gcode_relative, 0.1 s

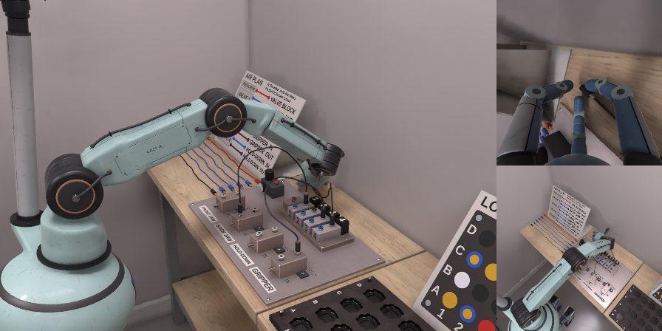R 704 11 19, 40 67 -63, -32 -54 -78, 23, tips 0 -19 147, 17 10 147, -17 9 146. Camera -279 -1015 755, 53 73 -44, 81 -59 -2

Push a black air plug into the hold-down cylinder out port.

G91 G1 X-0.7 Y-0.4 Z-2.1 A0.0 B0.0 C0.0 S23.0
